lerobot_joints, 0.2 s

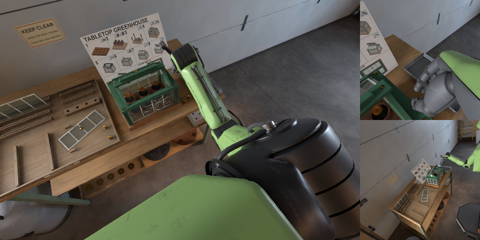R joints 20 19 104 -90 77, 587 -298 223, 38 30 -88, 39 -91 -14, 12, tips 16 35 123, 21 60 124, 4 64 125, -12 65 122. Torso joints 778. Base. Camera 106 -35 755, 42 -25 -87, -52 -85 0
{"j1.pos": 19.9, "j2.pos": 18.7, "j3.pos": 104.4, "j4.pos": -90.3, "j5.pos": 76.7, "grip.pos": 13, "thumb_x.pos": 15.5, "thumb_y.pos": 34.8, "thumb_z.pos": 122.6, "index_x.pos": 20.8, "index_y.pos": 60.4, "index_z.pos": 124.2, "middle_x.pos": 4.0, "middle_y.pos": 64.0, "middle_z.pos": 124.5, "ring_x.pos": -12.5, "ring_y.pos": 65.2, "ring_z.pos": 121.8, "t1.pos": 777.7, "forward.pos": 0.0, "left.pos": 0.0, "turn_left.pos": 0.0}

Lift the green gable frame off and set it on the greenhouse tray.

{"j1.pos": 20.0, "j2.pos": 17.2, "j3.pos": 105.7, "j4.pos": -91.1, "j5.pos": 84.9, "grip.pos": 22, "thumb_x.pos": 14.8, "thumb_y.pos": 28.9, "thumb_z.pos": 124.8, "index_x.pos": 20.8, "index_y.pos": 64.7, "index_z.pos": 125.4, "middle_x.pos": 4.0, "middle_y.pos": 65.1, "middle_z.pos": 125.7, "ring_x.pos": -12.5, "ring_y.pos": 65.1, "ring_z.pos": 121.8, "t1.pos": 777.7, "forward.pos": 0.0, "left.pos": 0.0, "turn_left.pos": 0.0}
